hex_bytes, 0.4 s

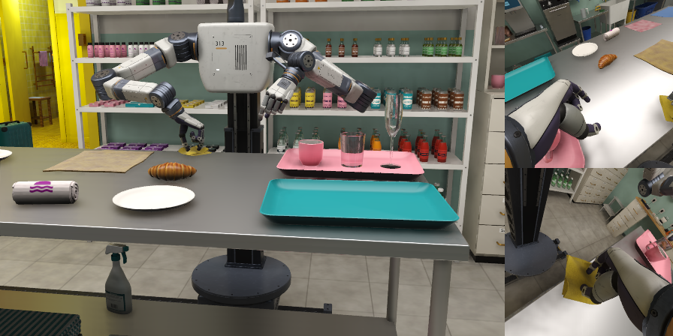R -216 370 1814, -1 100 -1, 95 1 32, 12, tips 14 29 123, 15 69 125, 7 43 73, -10 40 65, -21 40 58. L 38 236 1681, -40 91 14, 34 0 94, 32, tips 15 -14 124, 15 -79 125, 7 -44 74, -10 -40 66, -21 -39 60. Base. Camera 1288, 0 24 97, 100 1 0

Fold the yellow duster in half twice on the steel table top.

8137FE8007F27FE7D9D89800800800800800800800800800800800800800800800800800800800800800A92800800800800800800800800800800800800800800800800800800
